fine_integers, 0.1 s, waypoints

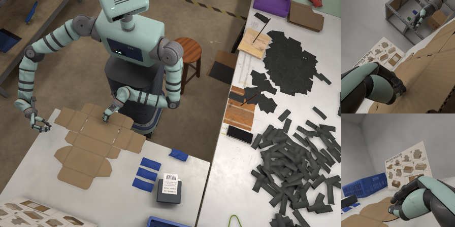R 581 -275 839, -6 96 -28, 94 15 31, 3, tips 13 32 104, 18 47 105, 4 48 106. L 414 -31 764, 49 -15 -86, -82 25 -51, 0, tips 11 -44 100, 18 -41 102, 3 -44 103. Base. Camera 806 380 1992, -42 -4 -91, -31 95 10
58090,-27493,83916,-11436,-17059,-12239,315,1271,3177,10426,1762,4716,10522,362,4788,10556,41439,-3056,76384,-16452,22109,-6146,0,1146,-4424,9955,1795,-4145,10248,299,-4420,10349,0,0,0

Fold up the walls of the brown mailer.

58104,-27456,83922,-11388,-17154,-12285,353,1251,3119,10456,1766,4737,10529,364,4820,10548,41385,-2922,75370,-16454,21951,-6157,716,1256,-3012,10515,1823,-4891,10494,292,-4927,10545,4,-6,0
